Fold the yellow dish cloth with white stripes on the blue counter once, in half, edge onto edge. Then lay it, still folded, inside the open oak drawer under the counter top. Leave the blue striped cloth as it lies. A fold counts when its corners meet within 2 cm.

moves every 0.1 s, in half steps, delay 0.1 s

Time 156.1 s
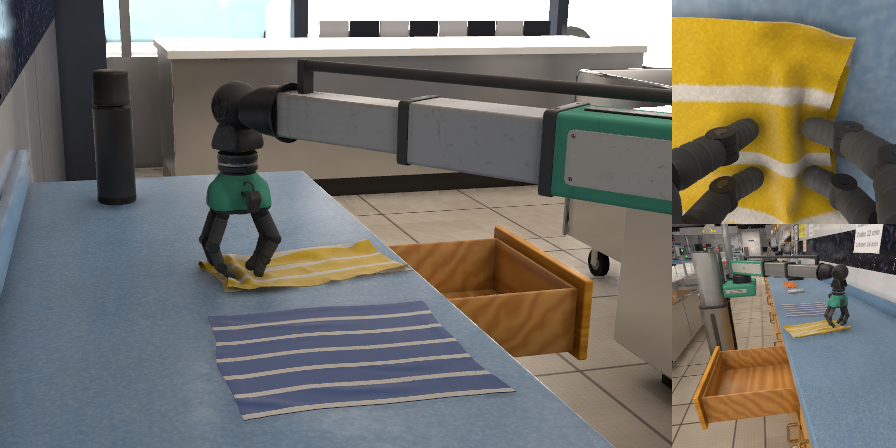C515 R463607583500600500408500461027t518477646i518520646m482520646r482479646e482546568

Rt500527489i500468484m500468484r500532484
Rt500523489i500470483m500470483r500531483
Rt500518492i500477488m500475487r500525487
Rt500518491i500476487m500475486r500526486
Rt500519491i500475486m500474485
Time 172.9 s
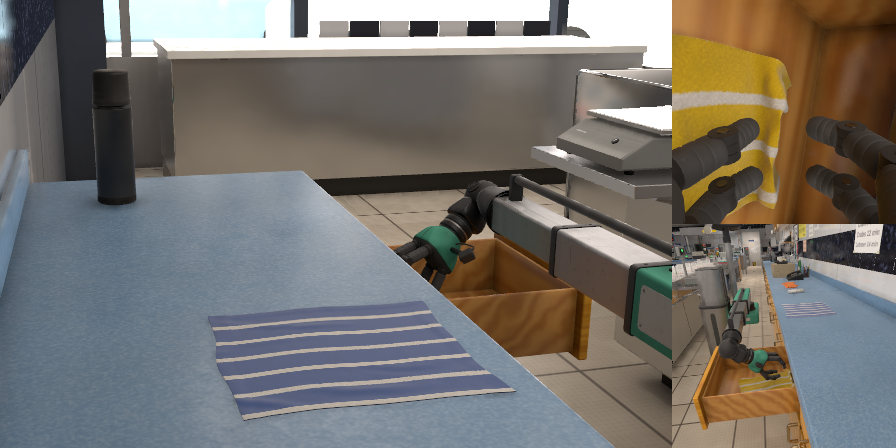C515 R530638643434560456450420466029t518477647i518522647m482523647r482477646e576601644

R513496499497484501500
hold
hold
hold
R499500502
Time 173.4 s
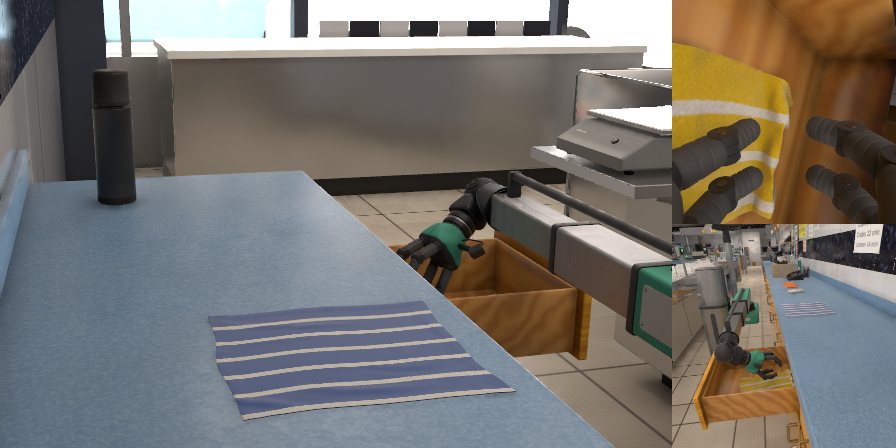C515 R533637643438559448455419462029t518478646i518522647m482523647r482477646e577601650

hold
hold
hold
R494504493503512497500
R486508486504524495500
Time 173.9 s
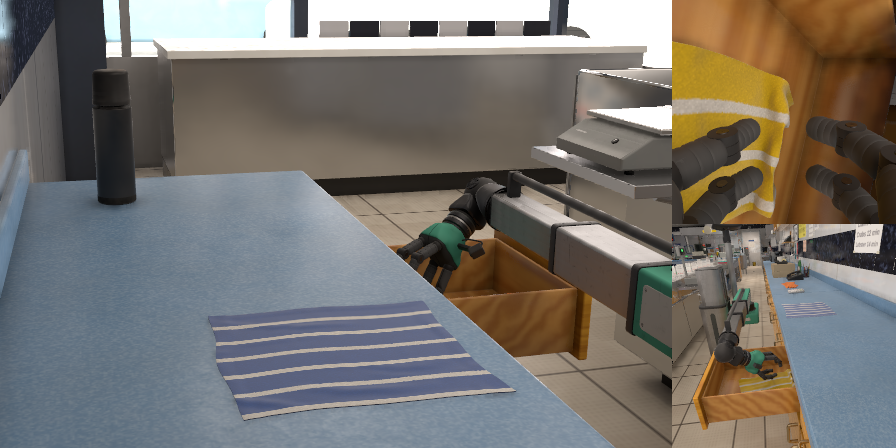C515 R533637643438559448455419462029t518478646i518522647m482523647r482477646e577601650

R481510478504530495500
R477514475504536495500
R476514472502538494500
R477512475503540493500
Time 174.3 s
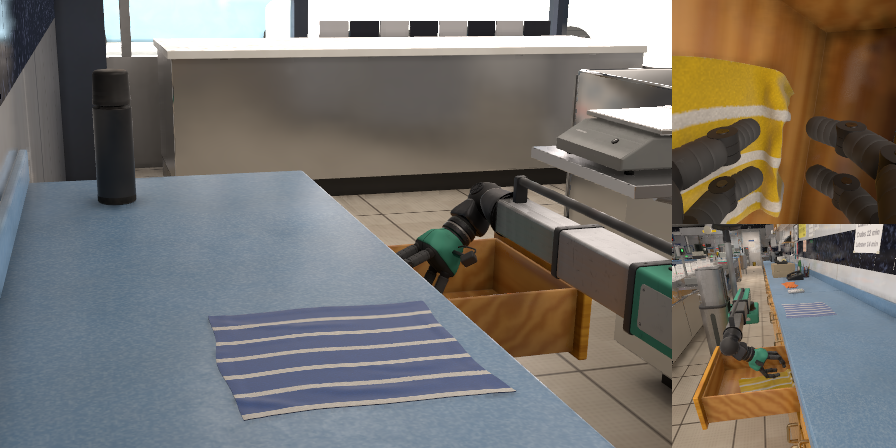C515 R528639639431563465444422471029t518478646i518522647m482523647r482477646e577601637

R476512474503540493500
R477512475503536493500
R481510478502532494500
R483508483502526494500
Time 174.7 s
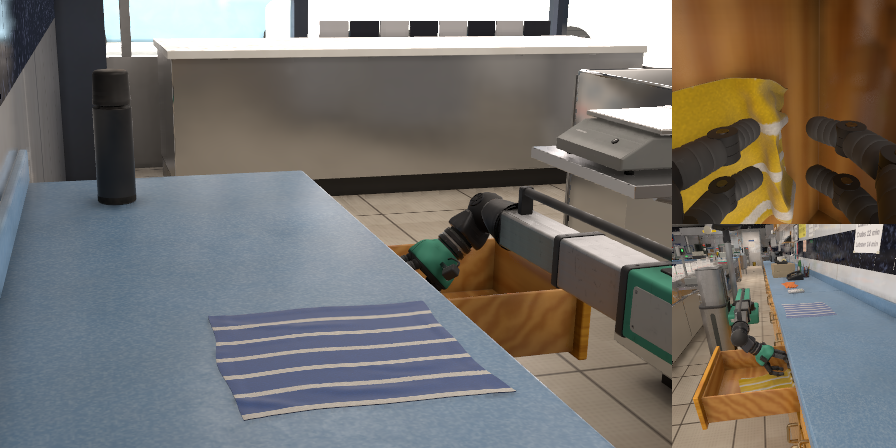C515 R523642634427567487434426488029t518478646i518522647m482523647r482477646e575601618

R489504489501516496500
hold
hold
hold
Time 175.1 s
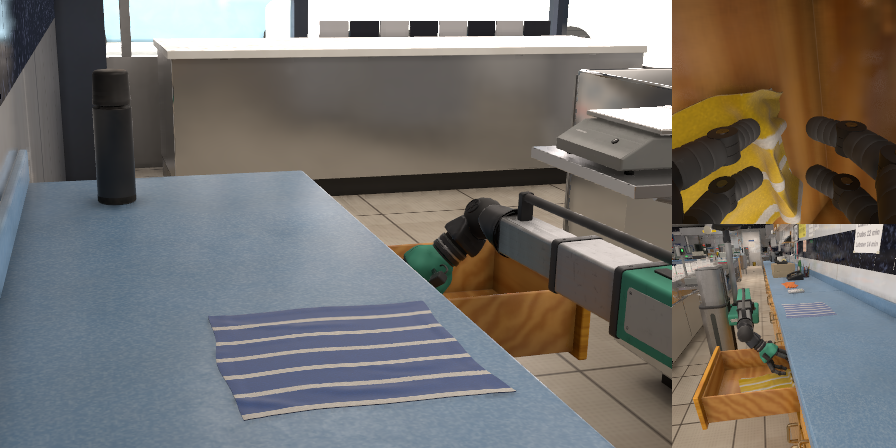C515 R521643632428569497431428497029t518478646i518522647m482523647r482477646e573601610

R519500513513494499500
R538502529530486500500
R552502539539482499500
R557502543544482495500
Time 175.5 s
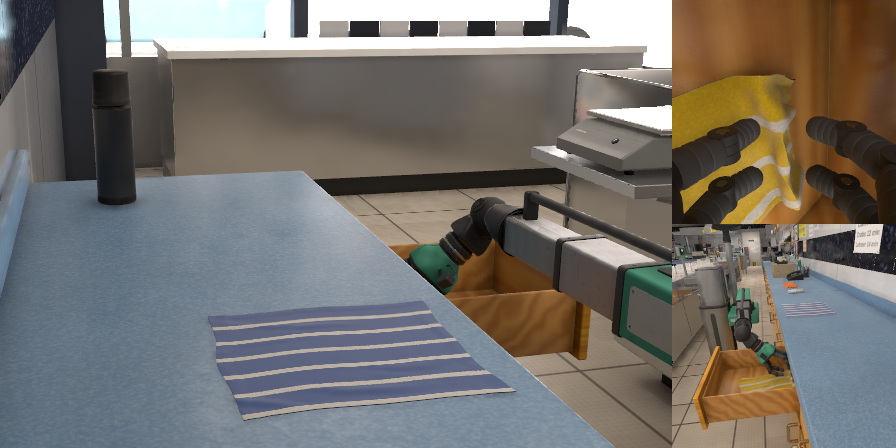C515 R526644636428569502431430481029t518478646i518522647m482523647r482477646e579601611

R559502543546482491500
R557502543546480491500
R552502539540482491500
R541502532531486492500
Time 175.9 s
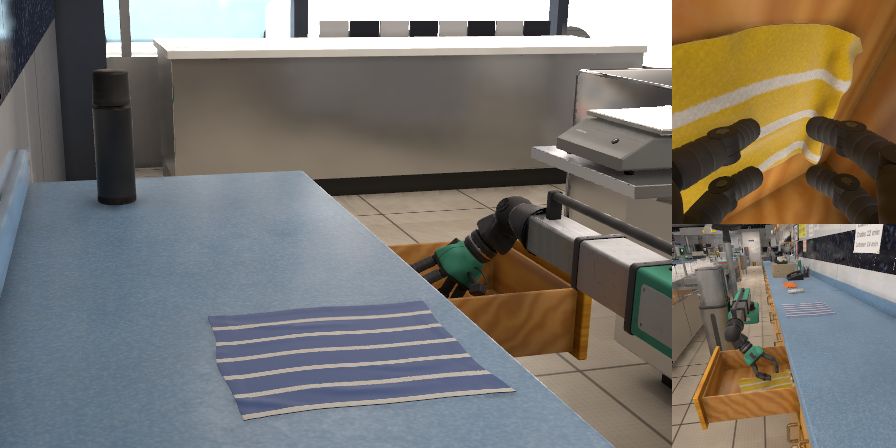C515 R539644646431571516433446449029t518478646i518522647m482523647r482477646e589601612

R525502520519494494500
hold
R501500498500500500500
hold
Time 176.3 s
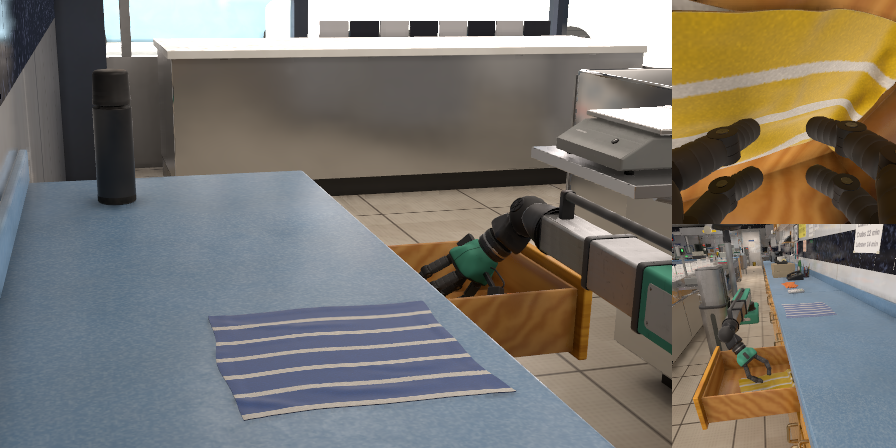C515 R544644650433571521434455440029t518478646i518522647m482523647r482477646e591601612

hold
R498490499e498490499
R498474499e498474499
R500462500e500462500
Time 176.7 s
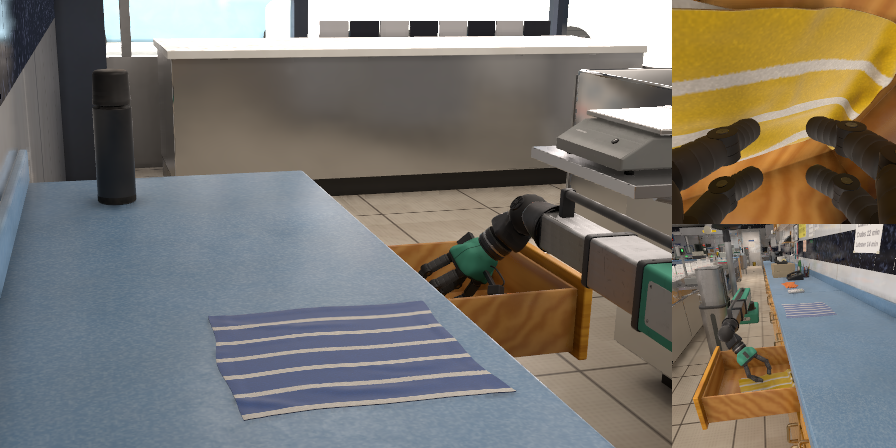C515 R544642649432571521434454440029t518478646i518522647m482523647r482477646e591600612

R500462500e500462500
R500472500e500472500
R500488500e500488500
hold
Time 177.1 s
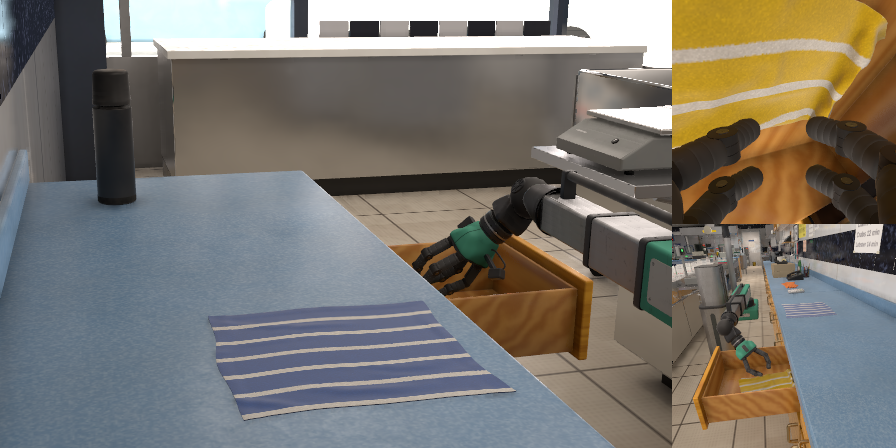C515 R544635649432571521434454440029t518478646i518522647m482523647r482477646e591592612

hold
hold
R502502501503500497500
R506518500517496478500
R513534499532490461500
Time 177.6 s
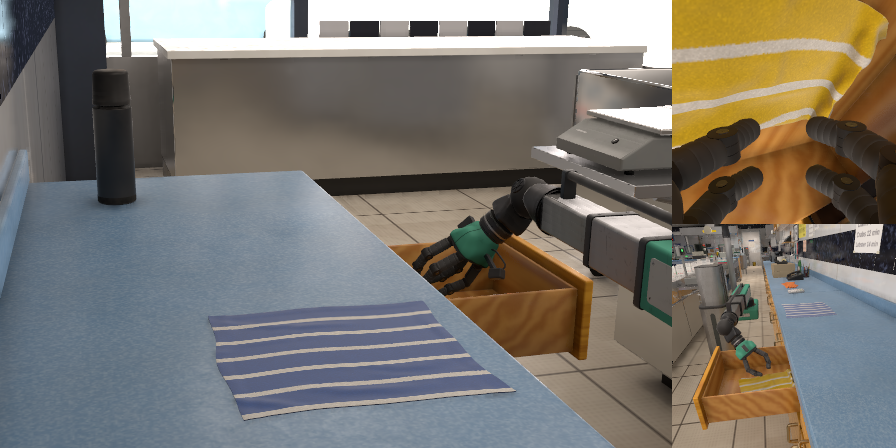C515 R544636650433571521434456440029t518478646i518522647m482523647r482477646e591592612

R524536494538482450500
R531532492541478443500
R534524489539474436500
R533518485534472432500
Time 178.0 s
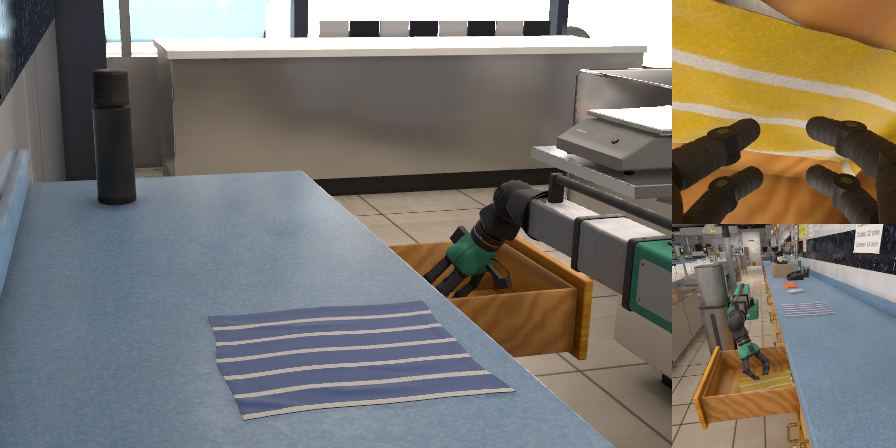C515 R550643649458584536434499425029t518477646i518522647m482523647r482477646e583592603

R534512483525470428500
R533506480516470427500
R531502480504472427500
R527498478491474426500
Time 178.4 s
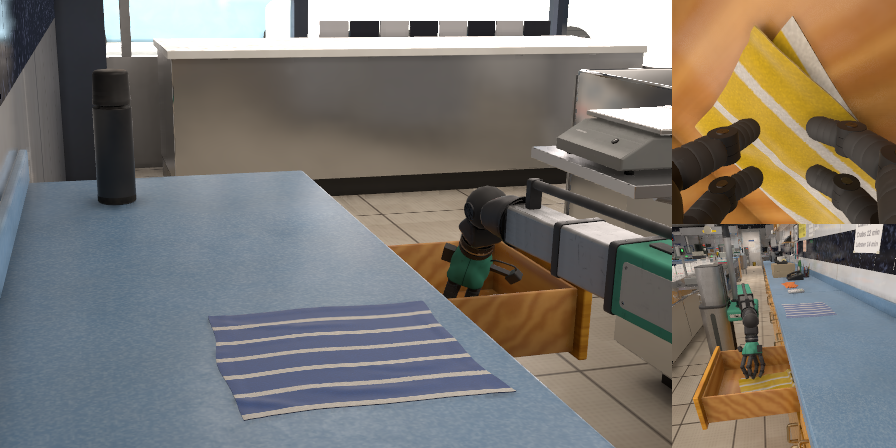C515 R558646646495588547465543417029t518477646i518522647m482523647r482477646e571592593

R523498483478478434500
R521498484466484442500
R512498490458492452500
R507496494456500464500
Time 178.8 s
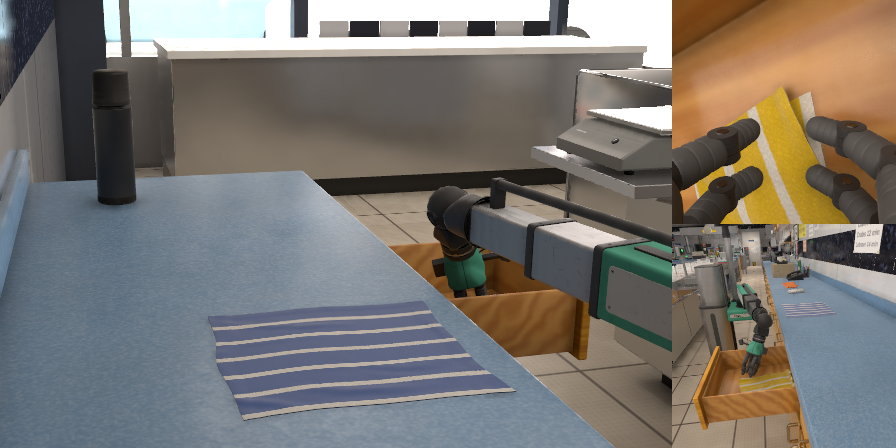C515 R565646641532587536503538407029t518477646i518522647m482523647r482477646e556592596

R501496496471502481500
R501496498489502494500
hold
hold
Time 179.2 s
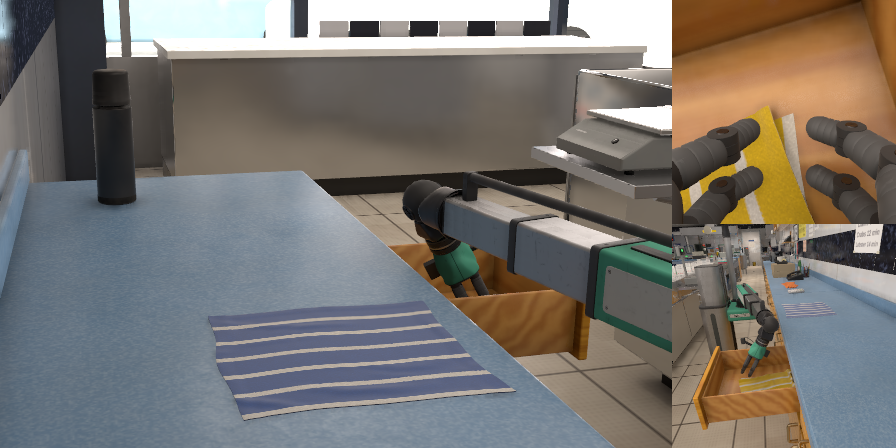C515 R566645639547586518508516402029t518477646i518522647m482523647r482477646e549592606

R513506518493502502500
R530510535487504506500
R538512546484504509500
R542510548484502509500
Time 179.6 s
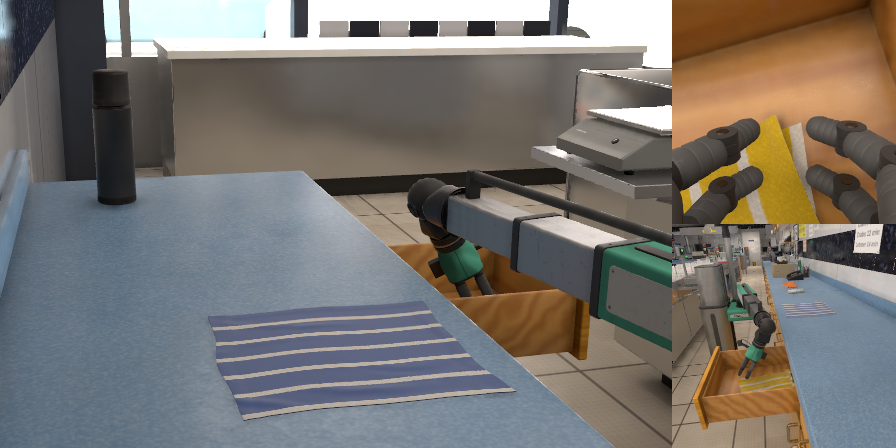C515 R570646643546588513506512401029t518477646i518522647m482523647r482477646e552592612

R540510547486502510500
R533508538488502508500
R518506522493502506500
R506502507
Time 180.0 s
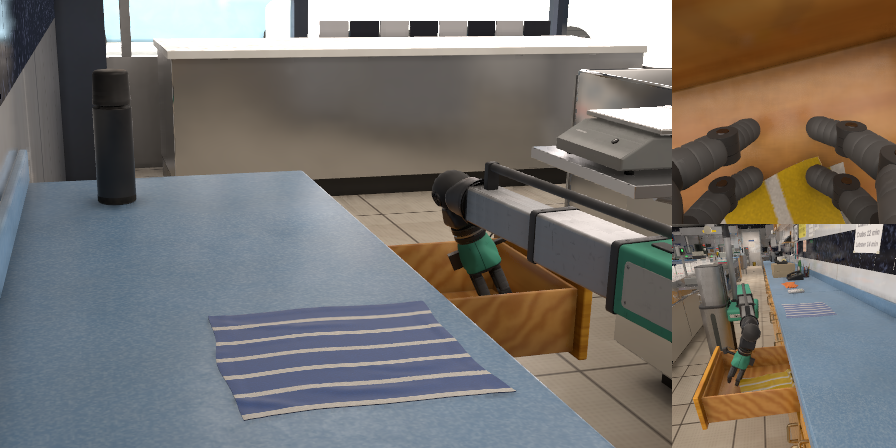C515 R578648652539592502504501400029t518477646i518522647m482523647r482477646e562592628

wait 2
R500500500
hold
R501500498
hold
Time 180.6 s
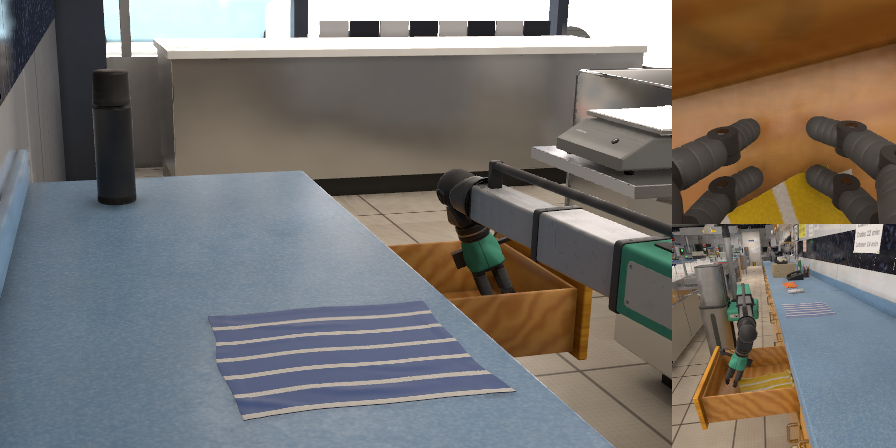C515 R579649653538592501503500400029t518477646i518522647m482523647r482477646e564592629

hold
hold
R500504500
R500512500e500512500
R500518500e500518500
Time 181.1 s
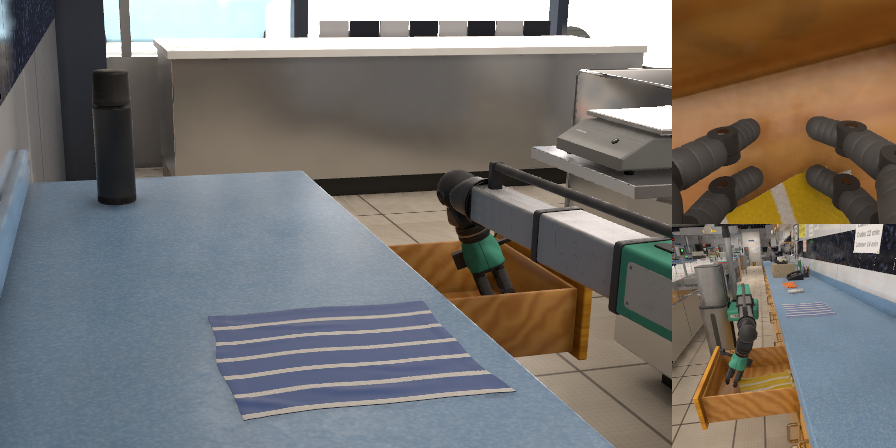C515 R579649653538592501503500400029t518477646i518522647m482523647r482477646e564592629

R500516500e500516500
hold
hold
Rr500501501
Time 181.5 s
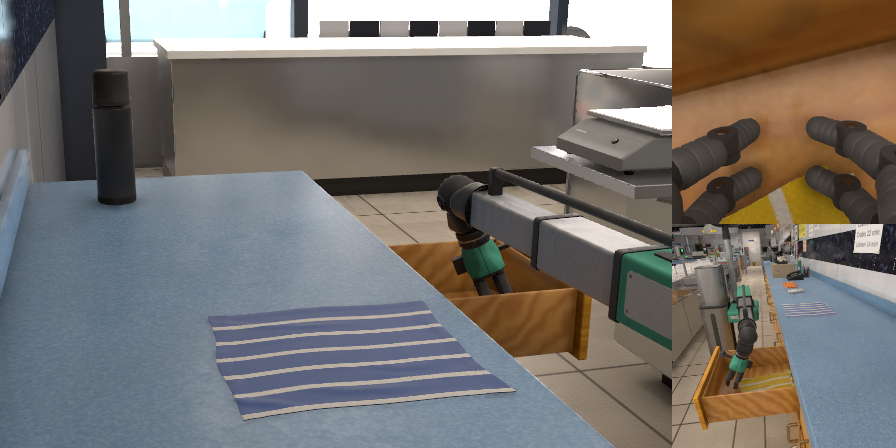C515 R579652653538592501503500400029t518477646i518522647m482522646r482477646e564595629

hold
hold
R498504499m500501502
R500502496r500502502
R501502492
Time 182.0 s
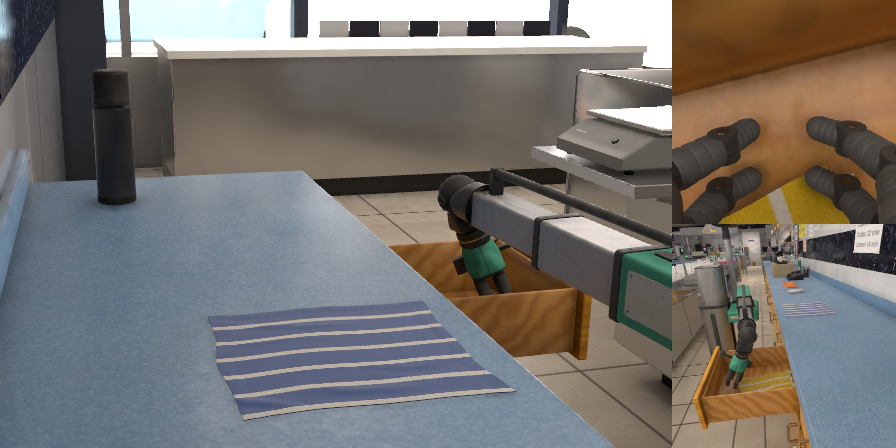C515 R579652653538593502503501400029t518477646i518522647m482521645r482476646e564595628

R500502487
R502504484m500504503
R503504482r500506502
R503502482m500508504r500509502
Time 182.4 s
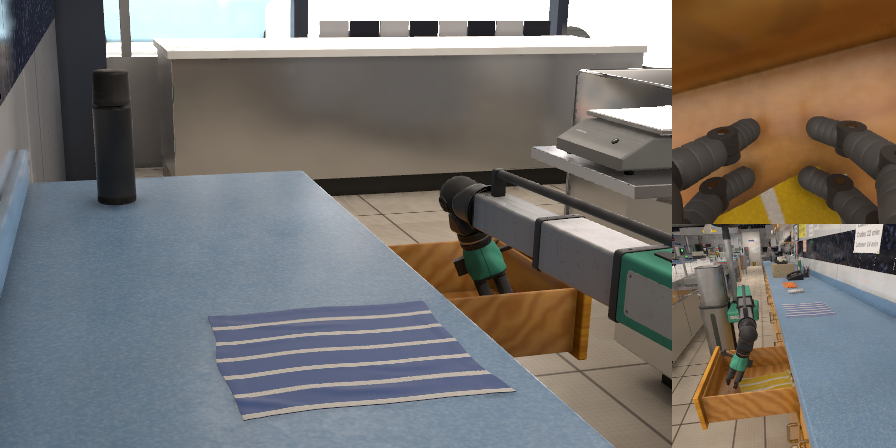C515 R579652651537593504503503400029t518477646i518522647m482516645r482470646e565595626

R504502484m500511504r500513501
Rm500513504r500516501
R503502491489498494500m500515504r500519500
R502494490490500486500m500516504r500521499
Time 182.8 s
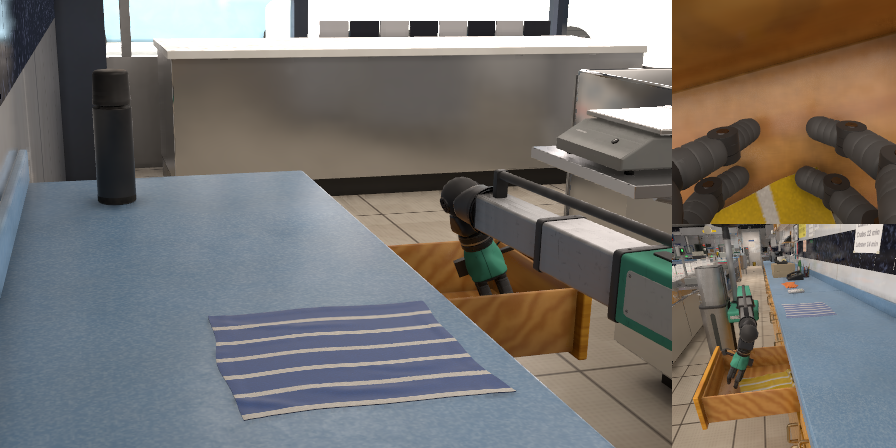C515 R579651650537593506503505400029t518477646i518522647m482515645r482467648e565595623

R499486491492500476500m500517504r500523498
R493476491493500472500m500515503r500525496
R481470489500498472500m500508501r500506498
R459476466508496479500m500495498r500493500
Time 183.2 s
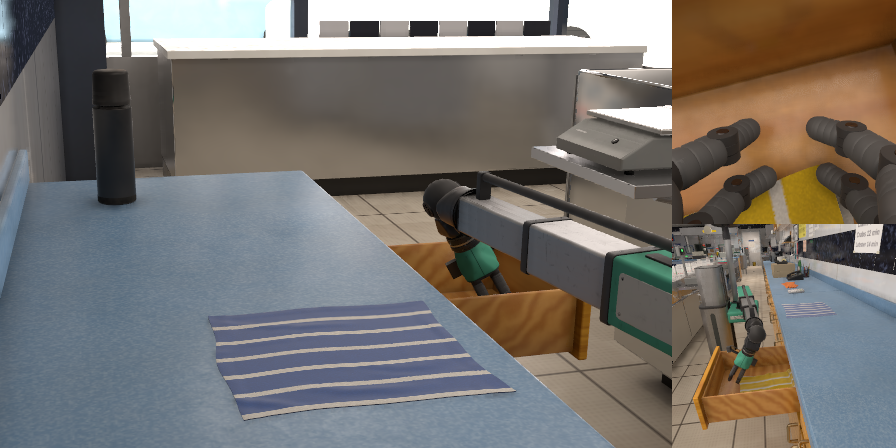C515 R578648648551586504503503400029t518477646i518522647m482532649r482489646e558595623

R446482446511496487500m500491498r500489501
R463490461509498493500m500492498
Rm500495499r500495500
R500500500
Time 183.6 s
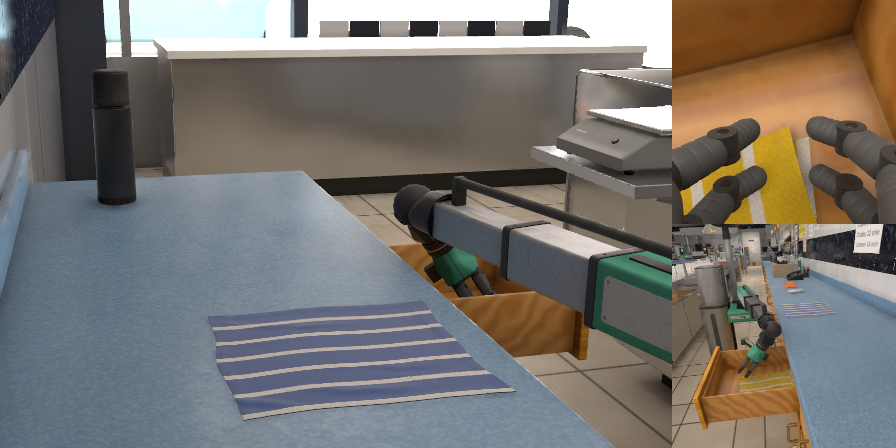C515 R570645640558581511506509401029t518478646i518522647m482524647r482479647e546595612

hold
R502502501497502501500t500503501i500496500m500496500r500503500
R508506501496508505500t500503499i500494498m500494498r500506498
R518510503493516506500t500511496i500482494m500482494r500518494
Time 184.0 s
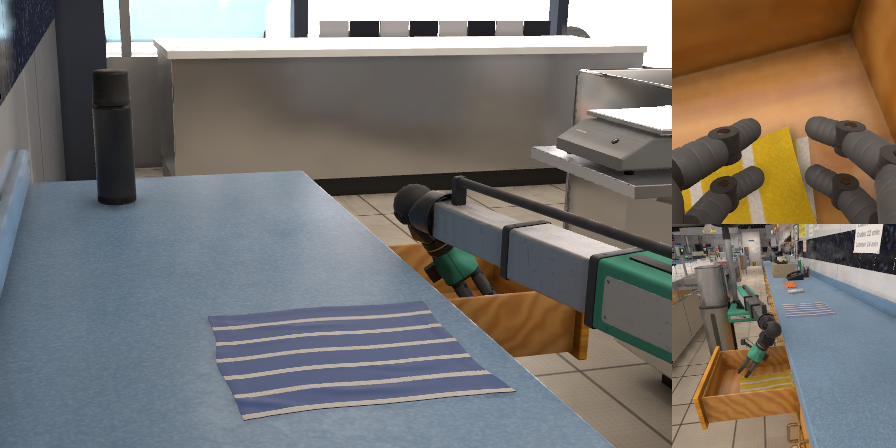C515 R570645640558581509505508400026t518479647i518521647m482521647r482479647e546595612

R524512505492522510500t500503499i500496499m500495499r500504499
R526514505493524512500t500508498i500490497m500490497r500509497
R524512505493522512500t500496502i500508503m500508503r500492503
R522510504496518511500t500496502r500493503
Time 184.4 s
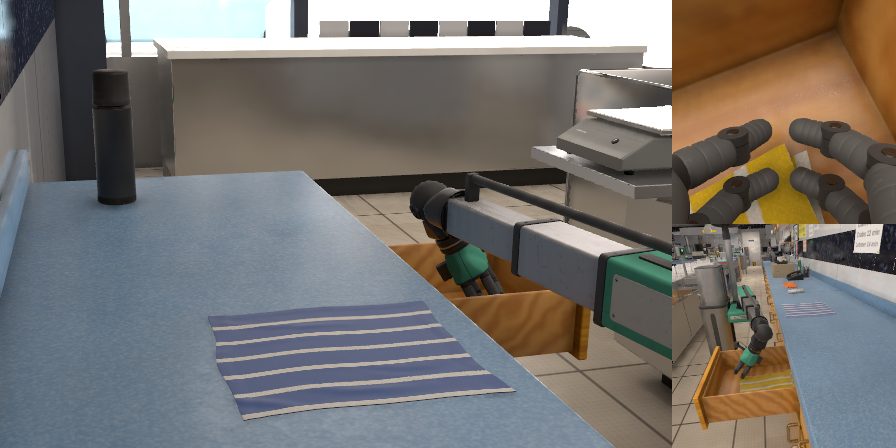C515 R576648641551586494486502401007t518487644i518510644m482510644r482489644e554595621

R515512501500512513500
R507512498501504515500
R503510499501500513500
R502508501502500511500
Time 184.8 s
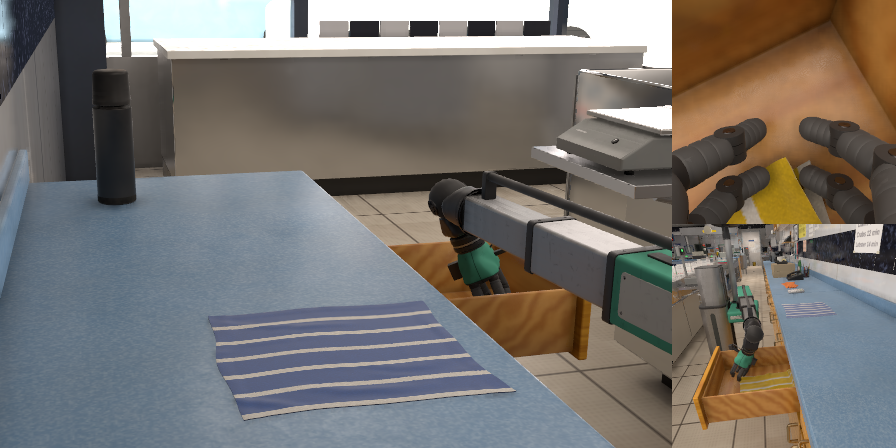C515 R578651641542590492481500402020t518481646i518518646m482518646r482482647e560595623

R502508501502500507500
R500504500500500504500t500503500i500498500m500498500r500502500
R499504497t500505499i500494499m500494499r500506499
Rt500510496i500485495m500485495r500516495
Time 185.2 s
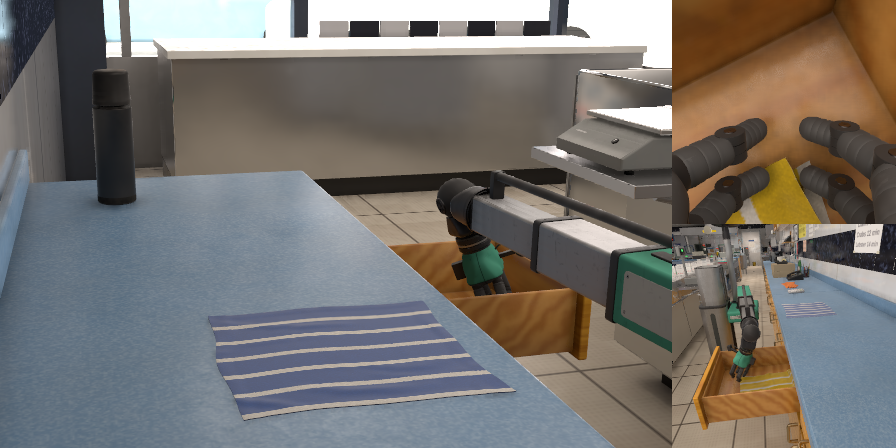C515 R578651640537593493481500402016t518484646i518516646m482518646r482482646e563595622

R498504495t500517492i500475488m500474488r500528488
Rt500521489i500470483m500469483r500533483
R501498496t500515493i500480489m500477488r500524488
Rt500511496i500485493m500480491r500520491
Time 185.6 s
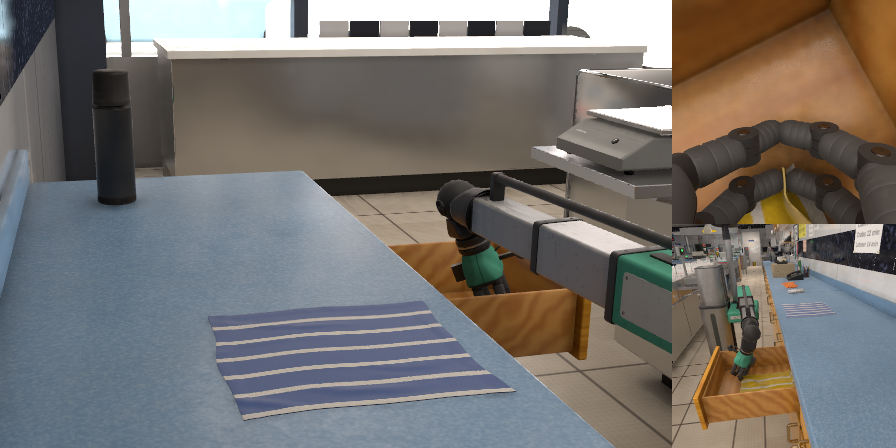C515 R577652640538592493481500402000t518493643i518503641m482508643r482493643e563595621

Rt500509497i500488495m500483493r500517493
Rt500493504i500510505m500506504r500493504
Rm500507504r500492504
Rm500508504r500491504
Rm500509504r500490504
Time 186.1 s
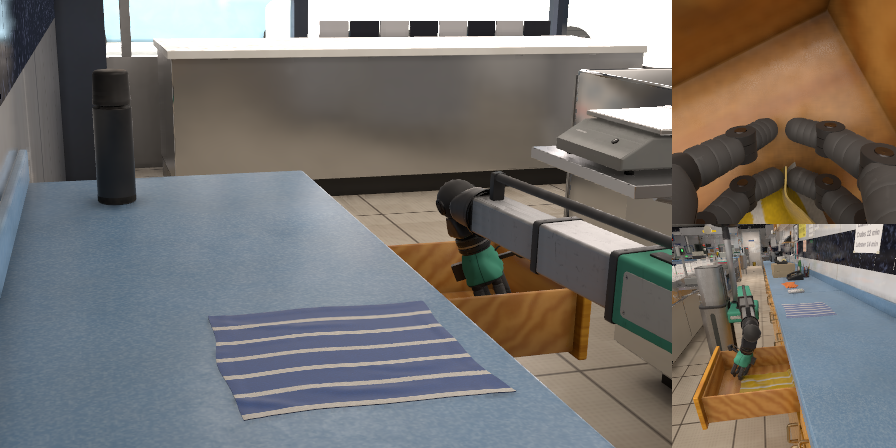C515 R577652640538592493481500402009t518487647i518512646m482509644r482492644e563595621

R500500500r500489504
R499496502500500496500m500510504r500488504
R497494501498500489500t500496500i500504500m500515504r500483504
R497494501m500515504r500484503
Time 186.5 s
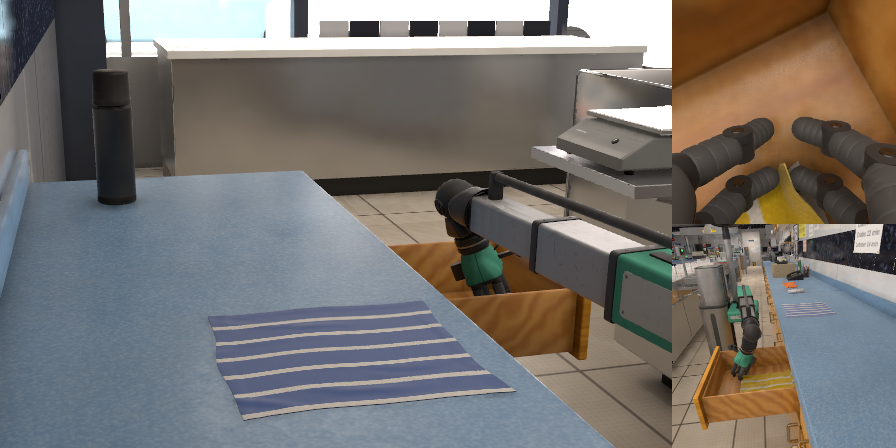C515 R577651640540592492481500402011t518486647i518513647m482512646r482487646e563595621

R499494502498500493500m500513502r500487502
R500494500
R498496499500498496500t500501499m500499499r500504499
R497494497500500494500t500501500m500493498r500509498
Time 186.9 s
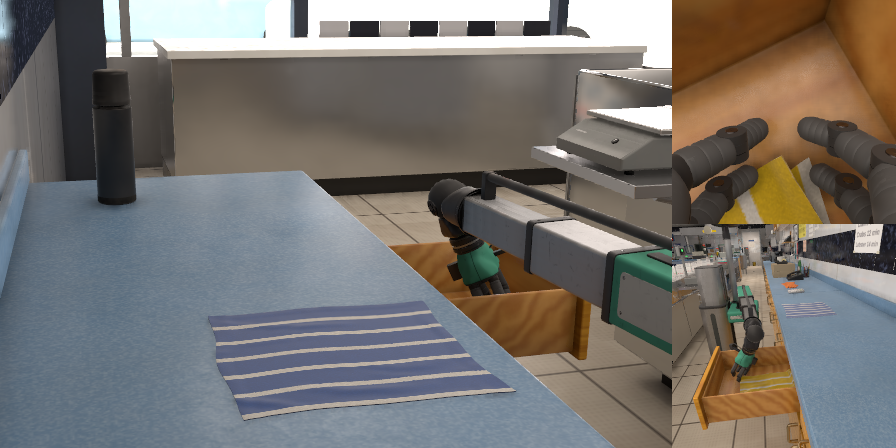C515 R577650640544589492481500402018t518483647i518517647m482526649r482474648e559595622

R495492496498500493500m500491498r500510498
R496494492498500493500
R500494487
R502498484499500497500
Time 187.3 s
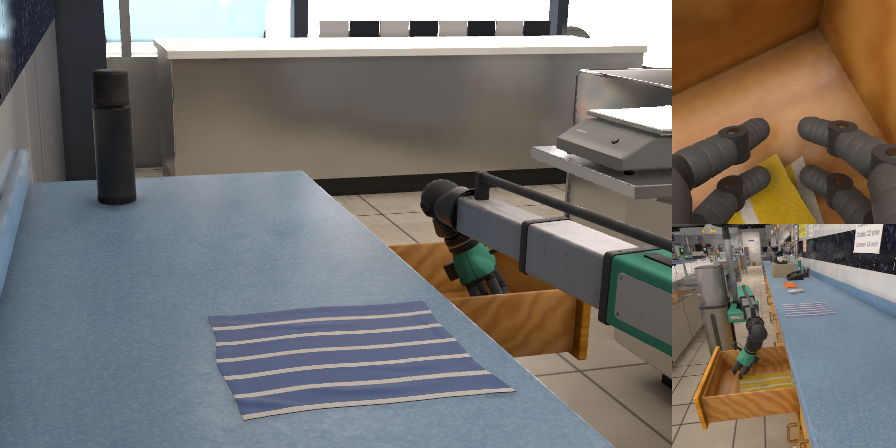C515 R577649638548587491481500402017t518484647i518517647m482517647r482483647e557595620

R502502484
R501504485501500503500
R500506487502500507500
R502508488501500509500
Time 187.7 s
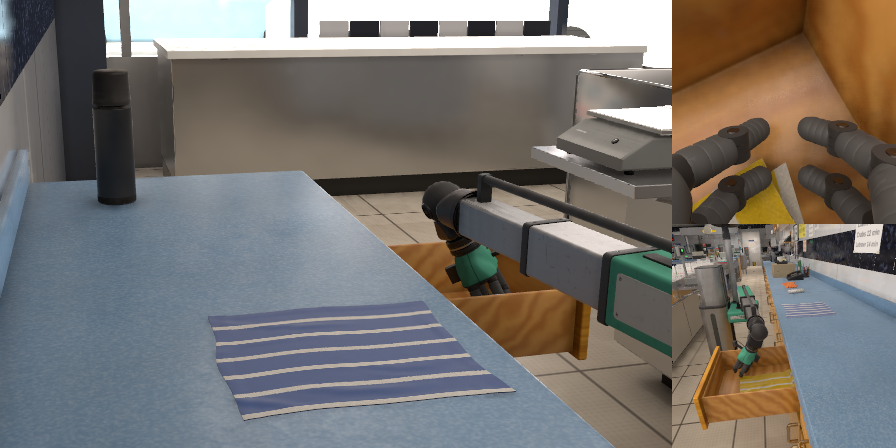C515 R577649635547588491481500402017t518484647i518517647m482517647r482483647e557595618

R503508491501500509500
R502508494503500510500
R503506499502500507500
R502502501500500504500
